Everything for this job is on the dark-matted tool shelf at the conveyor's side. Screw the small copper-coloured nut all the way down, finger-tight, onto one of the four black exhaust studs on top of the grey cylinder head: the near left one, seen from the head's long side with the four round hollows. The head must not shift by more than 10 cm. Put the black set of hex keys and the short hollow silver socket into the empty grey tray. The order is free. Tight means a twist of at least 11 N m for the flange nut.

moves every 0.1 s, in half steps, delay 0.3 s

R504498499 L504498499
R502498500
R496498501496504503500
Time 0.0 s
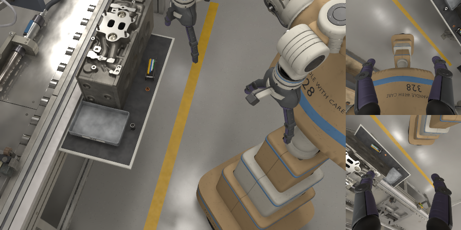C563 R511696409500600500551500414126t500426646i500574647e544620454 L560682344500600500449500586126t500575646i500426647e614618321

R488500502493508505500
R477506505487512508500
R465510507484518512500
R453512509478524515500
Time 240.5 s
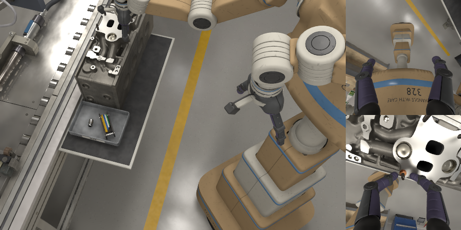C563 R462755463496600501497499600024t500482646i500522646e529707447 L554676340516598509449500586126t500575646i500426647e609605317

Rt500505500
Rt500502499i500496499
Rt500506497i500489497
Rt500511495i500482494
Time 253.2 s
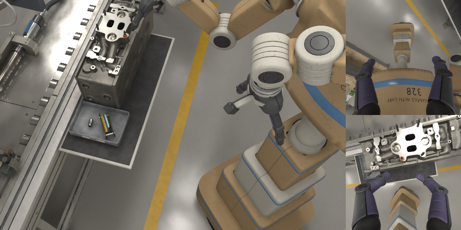C563 R476733460462592509545510589059t500462646i500537646e548724442 L553676340516598509449500586126t500575646i500426647e609604317

R504496499
hold
hold
hold
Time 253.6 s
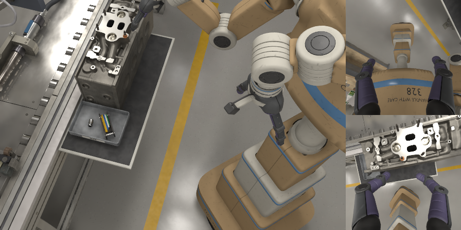C563 R476733460462592509545510589059t500462646i500537646e548724442 L553676340516598509449500586126t500575646i500426647e609604317

hold
hold
hold
hold
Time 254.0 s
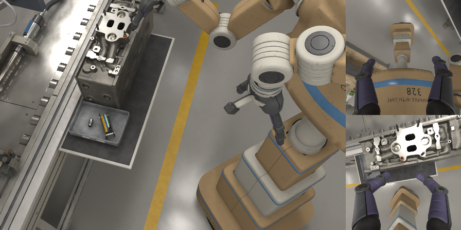C563 R476733460462592509545510589059t500462646i500537646e548724442 L553676340516598509449500586126t500575646i500426647e609604317

done
